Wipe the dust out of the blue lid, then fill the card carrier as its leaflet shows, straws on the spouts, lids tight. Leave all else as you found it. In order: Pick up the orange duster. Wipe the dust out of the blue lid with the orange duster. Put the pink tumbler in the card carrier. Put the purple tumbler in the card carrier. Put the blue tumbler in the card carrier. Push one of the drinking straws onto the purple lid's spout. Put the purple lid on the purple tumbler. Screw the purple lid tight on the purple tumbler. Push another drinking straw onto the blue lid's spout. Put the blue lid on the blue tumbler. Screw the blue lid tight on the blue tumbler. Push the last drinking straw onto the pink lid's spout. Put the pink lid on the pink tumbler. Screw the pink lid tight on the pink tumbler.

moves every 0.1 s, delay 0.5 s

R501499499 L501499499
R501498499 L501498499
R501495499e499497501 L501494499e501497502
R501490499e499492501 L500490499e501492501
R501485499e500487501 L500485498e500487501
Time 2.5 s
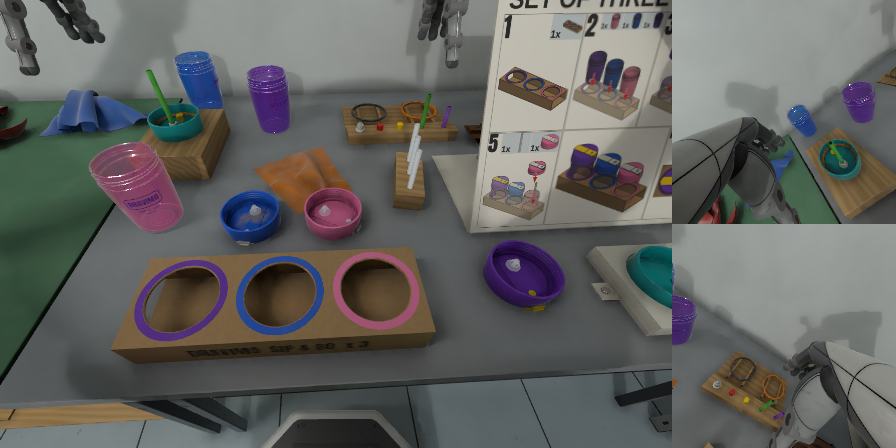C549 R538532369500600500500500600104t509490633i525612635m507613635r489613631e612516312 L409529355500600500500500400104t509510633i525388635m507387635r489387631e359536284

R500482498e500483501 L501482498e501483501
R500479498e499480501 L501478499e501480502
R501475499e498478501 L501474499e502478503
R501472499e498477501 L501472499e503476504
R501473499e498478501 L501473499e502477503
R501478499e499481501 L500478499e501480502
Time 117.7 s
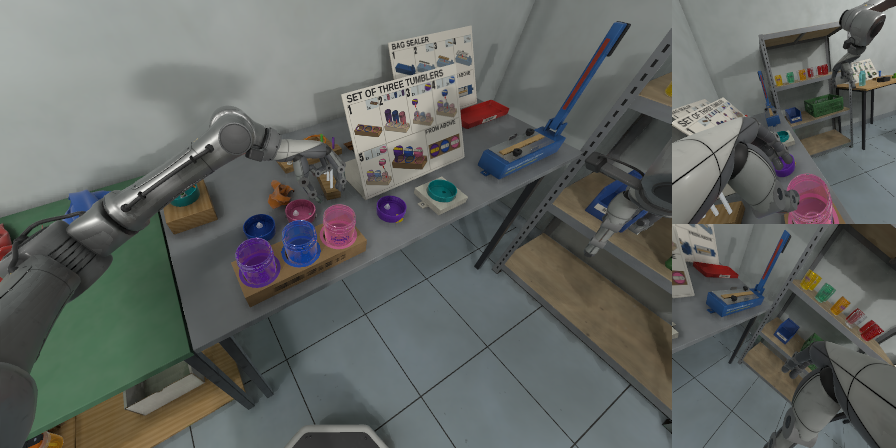C549 R621597331500600500579500561096t509495634i526607636m507607635r489543571e648513249 L495604370546585475421526444032t514474634i526426635m507426636r489457571e394589307

R487497505500492500500 L484505529491487489500i500501500m500501500
R488496506500491500500 L483505528491488489500t500498500i500499500m500499500
R488496506500491501500 L483505527491488489500
R488496505501492501500 L484504527491487489500m500499500
R488496505501492500500 L484504528491487489500
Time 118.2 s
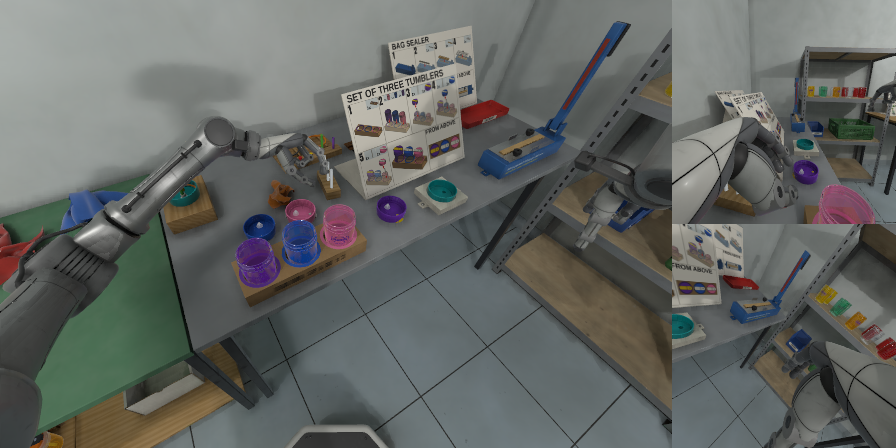C549 R615596334501600500569500573096t509495634i526607636m507607635r489543571e648512252 L488606386567569474442528424026t515472634i526430635m507430636r489457571e395594305

R488496505500492500500 L484504527491488490500
R488497505500492500500 L484504527491487490500
R488496506500492500500 L484504527491487489500
R488496506500491500500 L485505527491487489500
R488496506500491500500e497495508 L485504527491488489500
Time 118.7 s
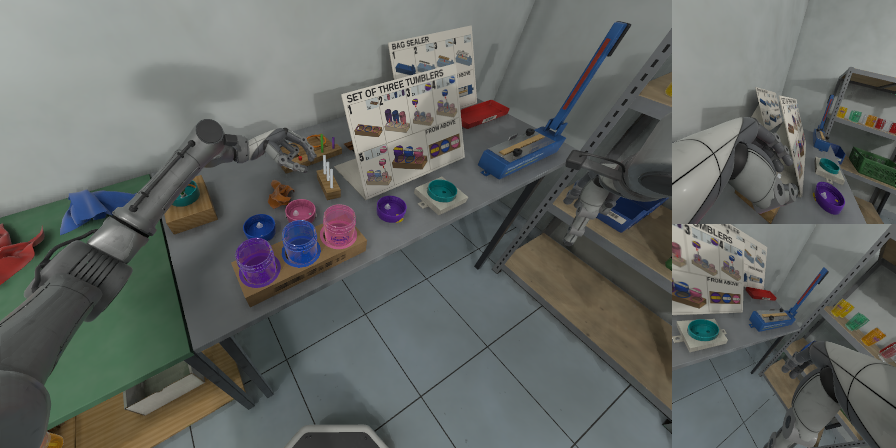C549 R609594338500600500556500583096t509495634i526607636m507607635r489543571e647512254 L480608401585550481466523409025t515470634i526429635m507429635r489457571e400598305

R488497505500492501500 L486505526491488490500
R488496504501493501500 L488508524492488491500
R490497503501494500500 L493515520493490492500
R494497502500496500500 L502525513496493495500
R497498501500498500500 L510534507498496497500
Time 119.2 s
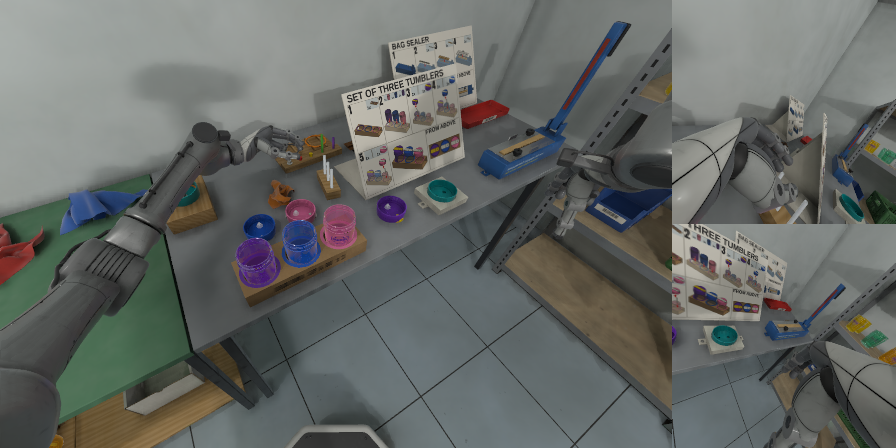C549 R603593341501600500543500590096t509495634i526607636m507607635r489543571e646511257 L472610417595529493490510401025t515470634i526429635m507429635r489457571e406598308

L512533502
L510523499
L505511498
L501503497500500501500
hold
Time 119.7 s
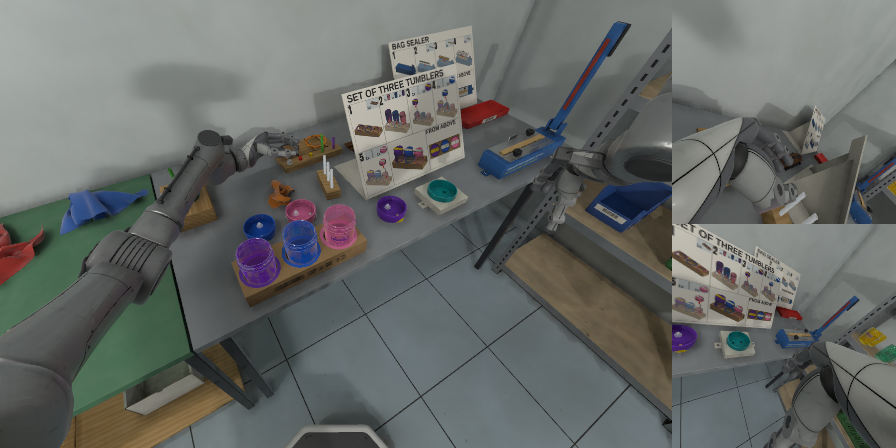C549 R599592343500600500535500594096t509495634i526607636m507607635r489543571e645510258 L470618427598518505505500400025t515470634i526429635m507429635r489457571e414598311

hold
hold
hold
L499497498
L499496497
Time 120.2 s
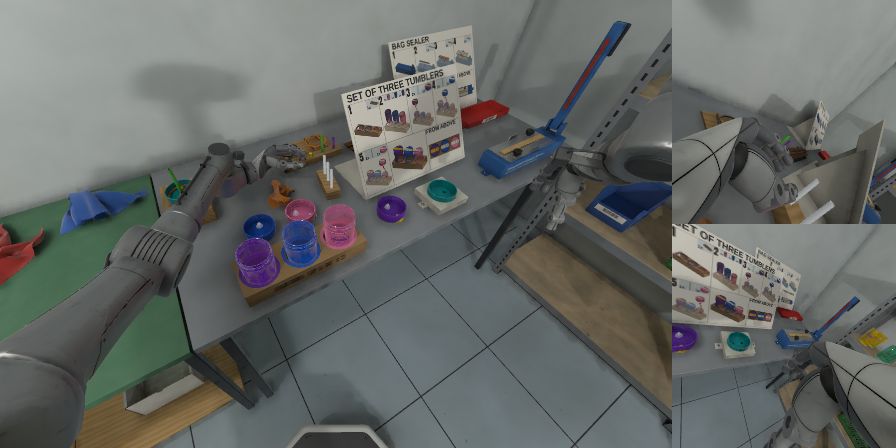C549 R599592343500600500534500594096t509495634i526607636m507607635r489543571e645510258 L474627427598517505505500400025t515470634i526429635m507429635r489457571e422597314

hold
hold
hold
L503499498
L507500498
L512500498
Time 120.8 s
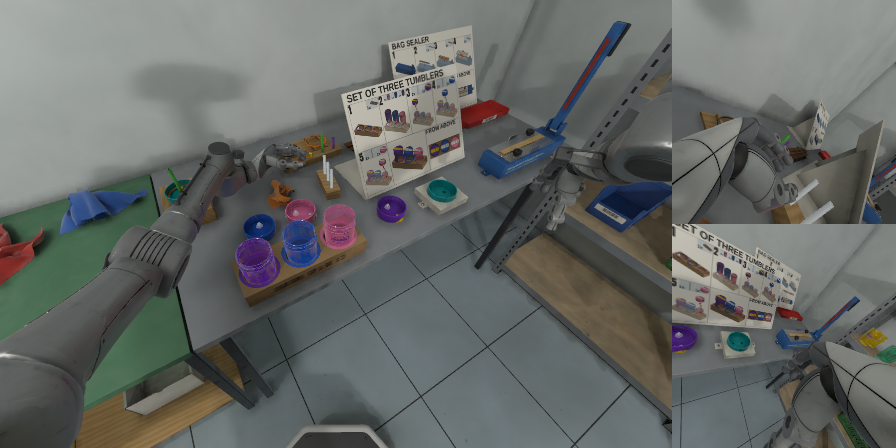C549 R599592343500600500534500594096t509495634i526607636m507607635r489543571e645510258 L474627427598518505505500400025t515470634i526429635m507429635r489457571e422598314

L516501498
L520502498
L521503498
L520502498
L518501498
L514500498
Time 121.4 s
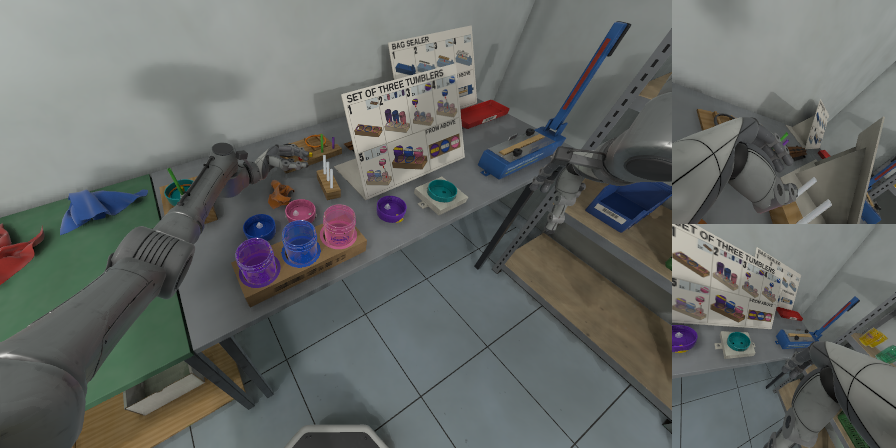C549 R599592343500600500534500594096t509495634i526607636m507607635r489543571e645510258 L477627427598518505505500400025t515470634i526429635m507429635r489457571e425598314

L509500498
L504499497
hold
hold
hold
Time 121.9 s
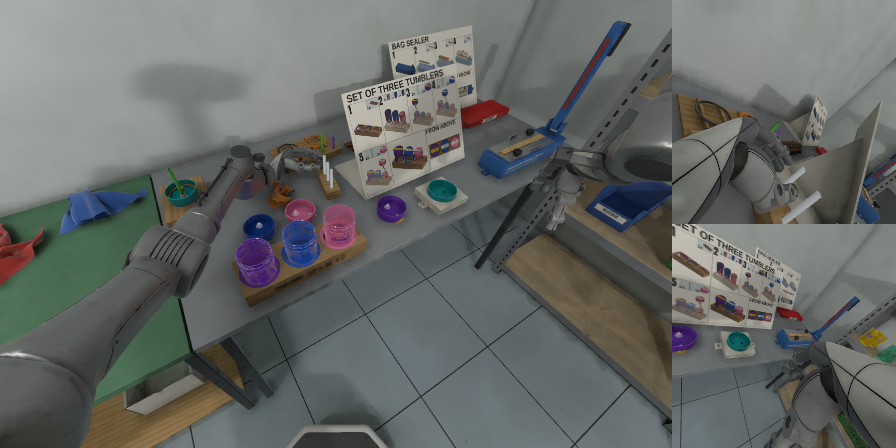C549 R599592343500600500534500594096t509495634i526607636m507607635r489543571e645510258 L488629427598517505505500400025t515470634i526429635m507429635r489457571e431598315

Lt500498500i500502500m500502500
Lt501495500i500505500m500505500
Li500505500m500505500
Lt501496500i500505500m500505500
Lt501496500i500506500m500505500
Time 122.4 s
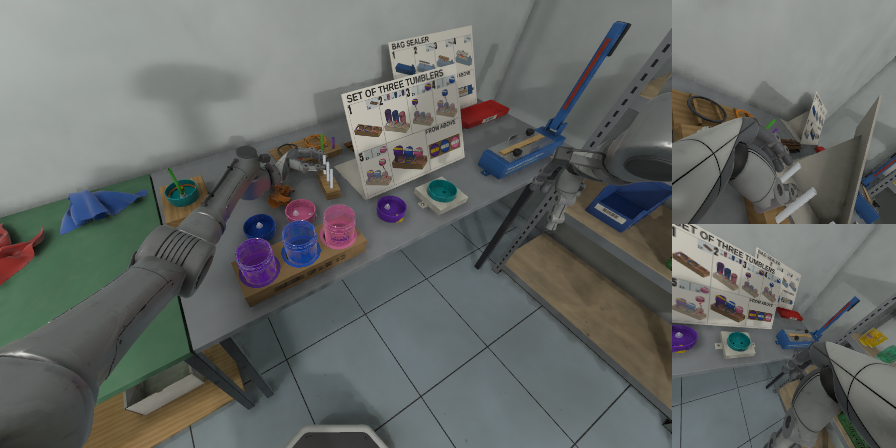C549 R599592343500600500534500594096t509495634i526607636m507607635r489543571e645510258 L490630427598517505505500400025t515470634i526429635m507429635r489457571e432598315

Lt501496500i500505500m500505500
Lt501496500i500506500m500506500
Lt501496500i500506500m500506500
Lt500501500i499506500m500501500
Lt500496499i499502499m500502499r500500499
Lt501493497m500502497r500500497
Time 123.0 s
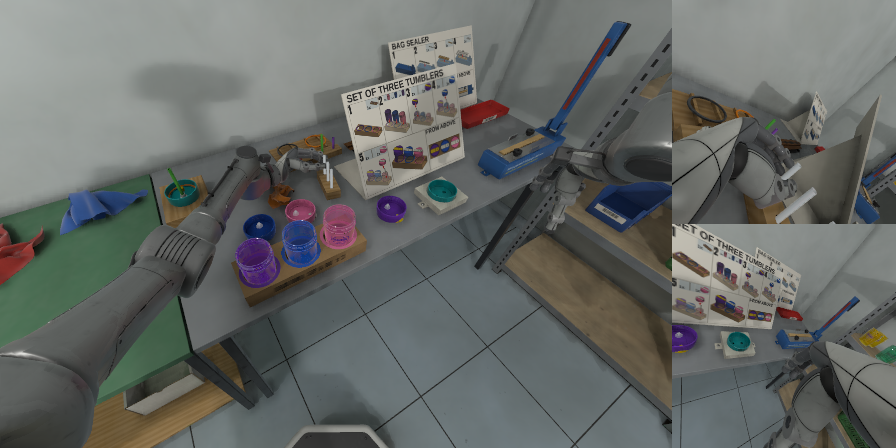C549 R599592343500600500534500594096t509495634i526607636m507607635r489543571e645510258 L490630427598518505505500400010t516463634i526437636m507437636r489457571e432598315

Lm500503498
Lt501491498i499503499m500504499r500500497
Lt501493499i499505499r500500497
Lr500500497
hold
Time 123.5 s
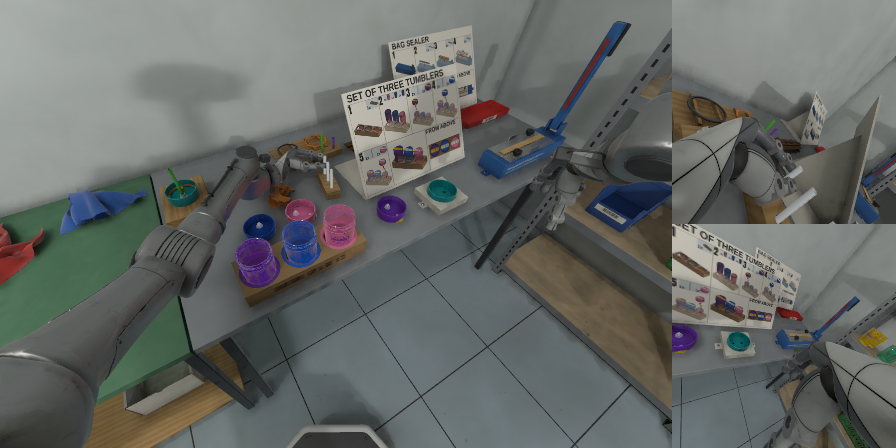C549 R599592343500600500534500594096t509495634i526607636m507607635r489543571e645510258 L490630427598517505505500400006t516463635i526442636m507440636r489457571e432598315

L499495498t501493498i499504498r500499498e498494504
L499490498e495496502
L499483498e492500499
L499478497e489502497
L499469497e484500499
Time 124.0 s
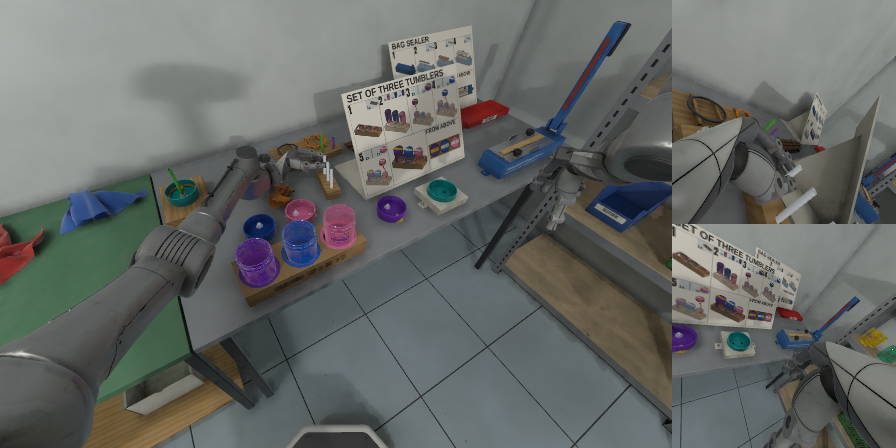C549 R599592343500600500534500594096t509495634i526607636m507607635r489543571e645510258 L490630427598518505505500400004t517461635i526441636m507440636r489457566e432598315

L499461498e481495500
L499455498500500499500
L499452498
L499461497
L499472498
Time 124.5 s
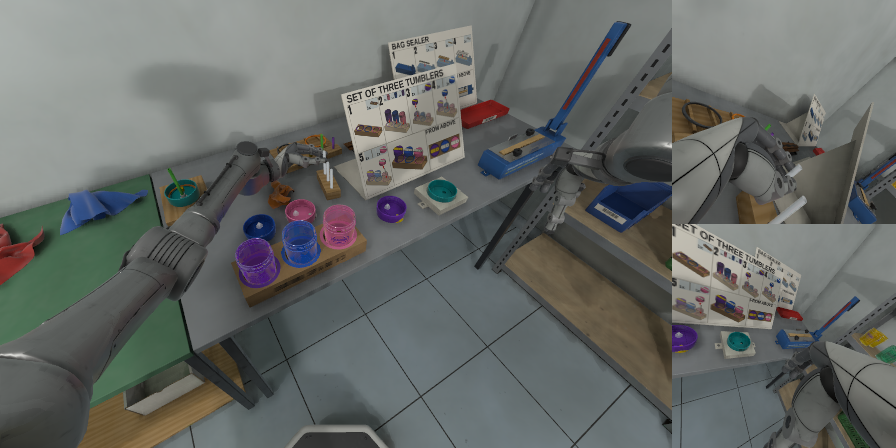C549 R599592343500600500534500594096t509495634i526607636m507607635r489543571e645510258 L490623427598518505505500400004t517461635i526441636m507441636r489456564e425599313

L499485498
hold
Lt501493498i500503499m499504498r500499499
hold
hold
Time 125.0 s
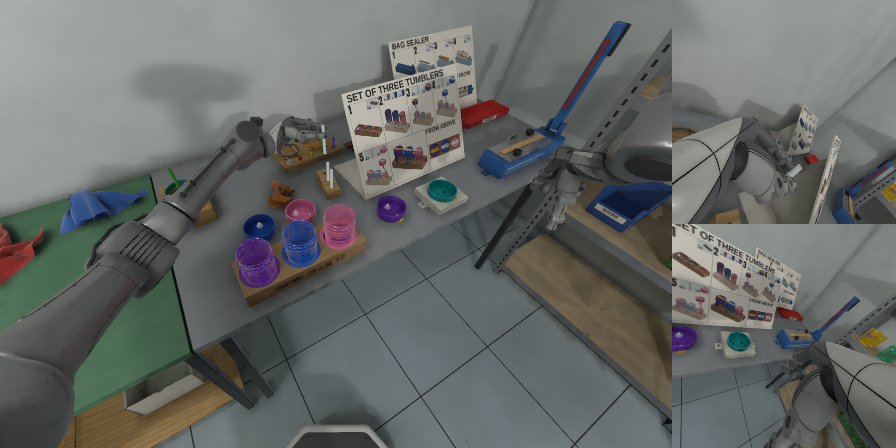C549 R599592344500600500534500594096t509495634i526607636m507607635r489543571e645510258 L490602427598517505505500400004t517461635i526441636m507441636r489456564e415594314

hold
B500498501
B500494505
B500487510
B500479515
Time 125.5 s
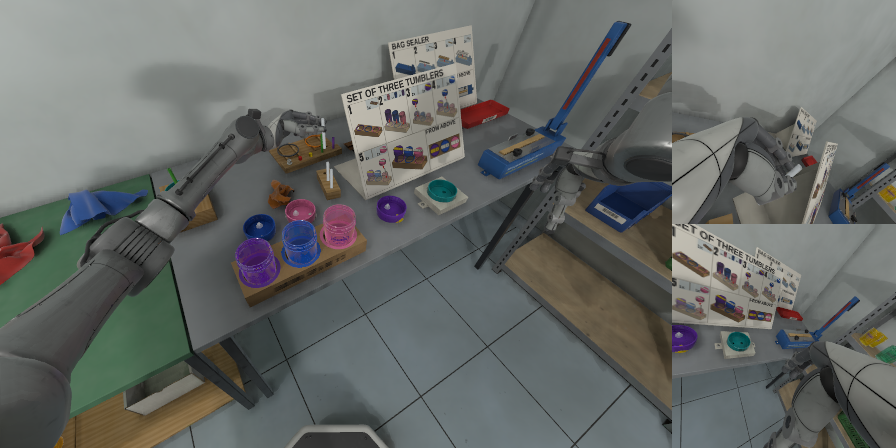C549 R599592343500600500534500594096t509495634i526607636m507607635r489543571e645510258 L490600427598517505505500400004t517461635i526441636m507441636r489455564e414594314

R501500499 L502498499 B501472521
B501465526
B501459531
B501453536
B502448540
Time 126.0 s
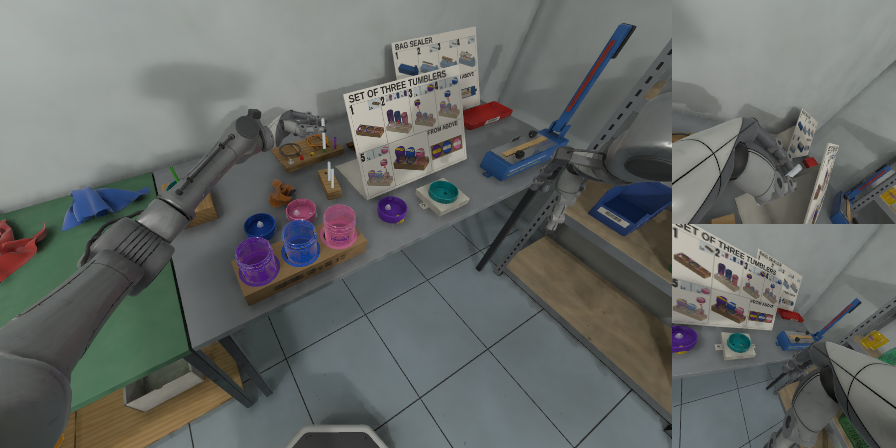C549 R599592343500600500534500594096t509495634i526607636m507607635r489543571e645510257 L490600427598517505505500400004t517461635i526441636m506441636r489455563e415594315

L500499498 B503443543
B503439546
B503435549
B503432552
B503430553
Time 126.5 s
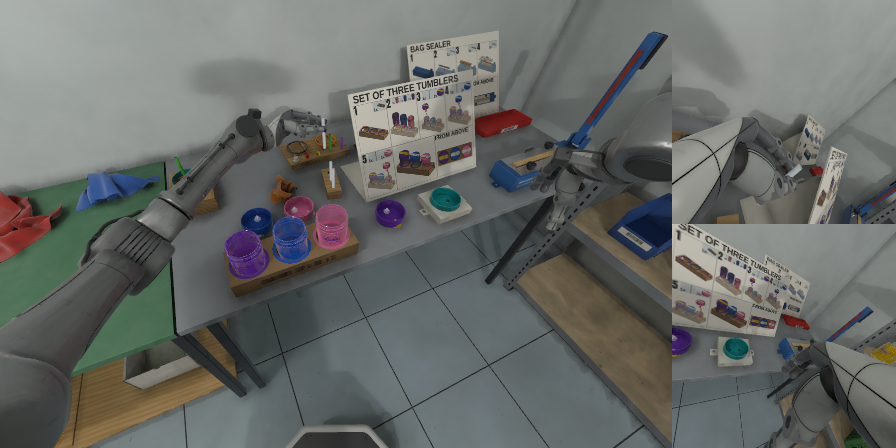C549 R599592344500600500534500594096t509495634i526607636m507607635r489543571e646510259 L490600427598517505505500400004t517461635i526441636m506441636r489455563e415594314

B503429554
B504428554
B504428554
B504429554
B503430553
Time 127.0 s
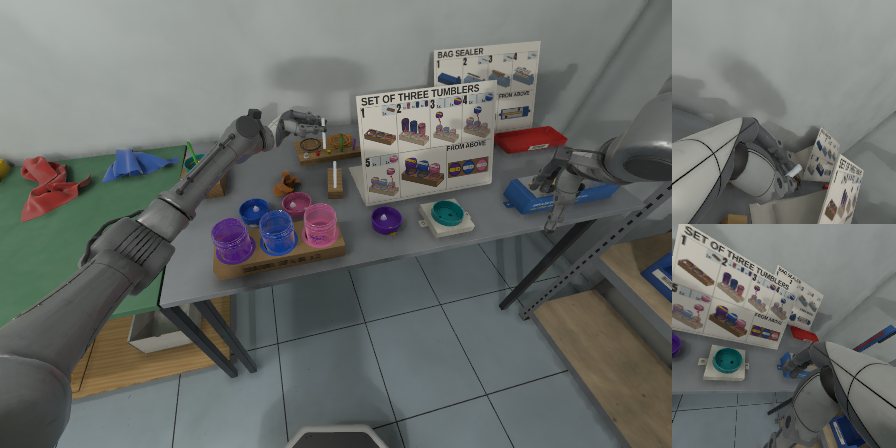C549 R599592344500600500534500594096t509495634i526607636m507607635r489543571e645510259 L490600427598517505505500400004t517461635i526441636m506441636r489455563e415594314

B503433550
B503436548
B503440546
B502444543
B502450538
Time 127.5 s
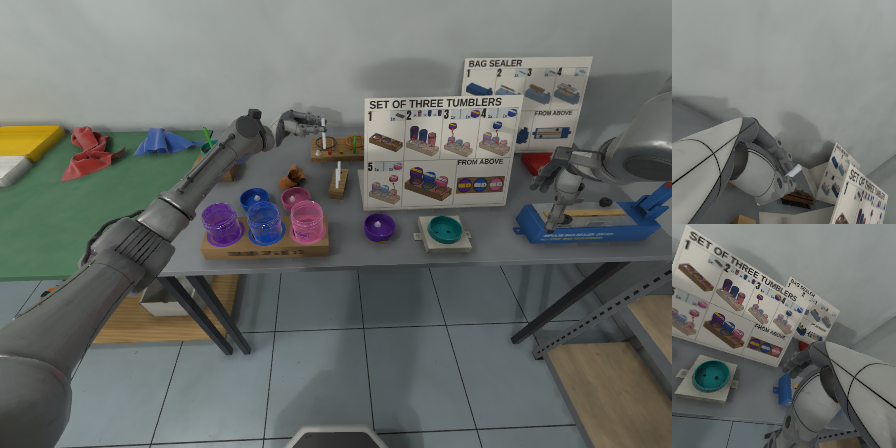C549 R599592344500600500534500594096t509495634i526607636m507607635r489543571e645510259 L490600427598517505505500400004t517461635i526441636m506441636r489455563e414594314

B502455534
B501461530
B501467525
B501474519
B500481514
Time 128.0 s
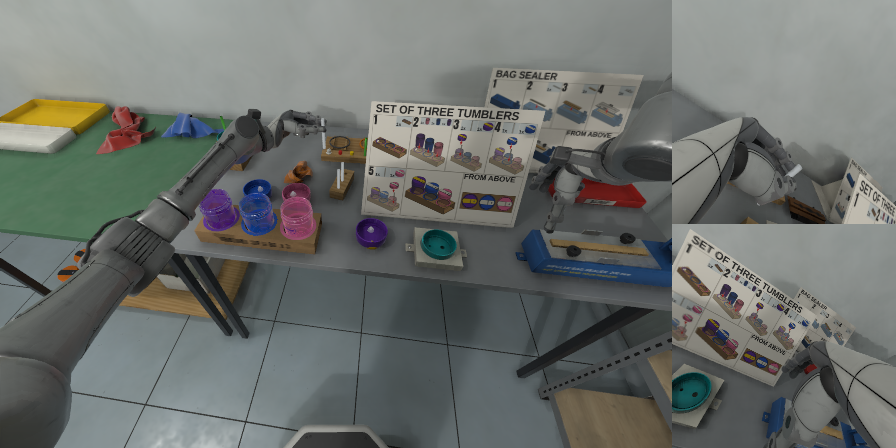C549 R598592344500600500534500594096t509495634i526607636m507607635r489543571e645510259 L490600427598517505505500400004t517461635i526441636m506441636r489455563e414594314

B500489509
hold
hold
hold
hold
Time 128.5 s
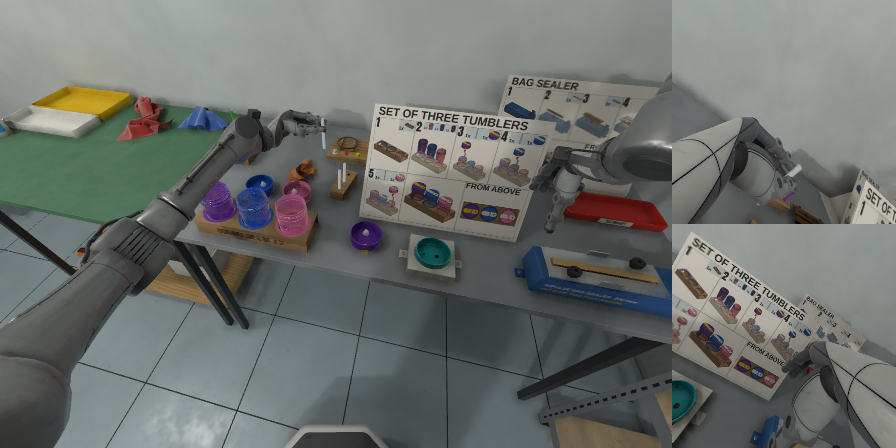C549 R598592344500600500534500594096t509495634i526607636m507607635r489543571e644510258 L489600427598517505505500400004t517461635i526441636m506441636r489455563e413594314

hold
R493500500501500502500t500498500i500502500m500503500 L504499490500499500500
R483501501501499504500 L507499481500498500500
R470502503502498507500 L512501468500497500500
R462504505503498510500 L520501457500496500500e496537471
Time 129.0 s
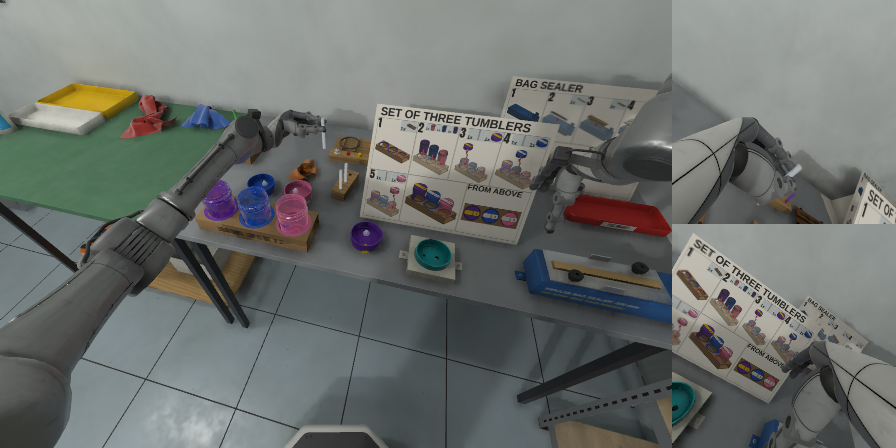C549 R599592343500600500534500594096t509495634i526607636m507607635r489543571e646510258 L490600427598517505505500400004t517461635i526441636m506441636r489455563e415594314

R458505505504498512500 L525500450500496499500
R458505506504498512500 L527499448500495499500
R457506506504498512500 L526499449501495499500
R456506506504498512500e488501529 L524500450501495499500
R456506505504498512500e487503529 L523501451500496499500
